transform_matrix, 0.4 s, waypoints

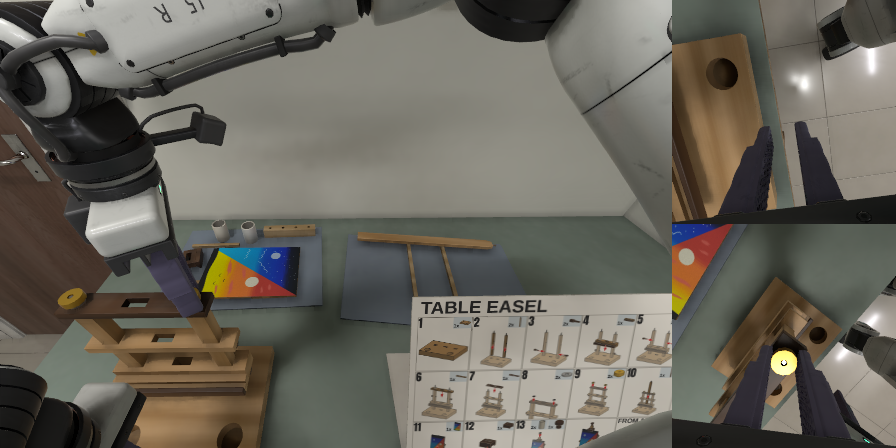R 411 76 1085, 1 0 -100, -99 -17 -1, 25. L 280 180 900, 0 0 -100, -94 34 0, 24. Base. Head -20 40. Camera 150 -29 1377, 72 -26 -64, -34 -94 0
right matrix: 0.169 -0.986 0.007 0.411 -0.986 -0.169 0.001 0.076 0.000 -0.007 -1.000 1.085; gripper: 0.025
left matrix: -0.339 -0.941 -0.002 0.280 -0.941 0.339 0.000 0.180 0.001 0.002 -1.000 0.900; gripper: 0.024
base: 0.000 0.000 0.000
head: -0.350 0.697

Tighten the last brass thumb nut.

right matrix: 0.153 -0.988 -0.003 0.411 -0.988 -0.153 0.000 0.075 -0.001 0.002 -1.000 1.085; gripper: 0.040
left matrix: -0.340 -0.941 -0.002 0.280 -0.941 0.340 -0.001 0.180 0.001 0.002 -1.000 0.900
head: -0.347 0.698
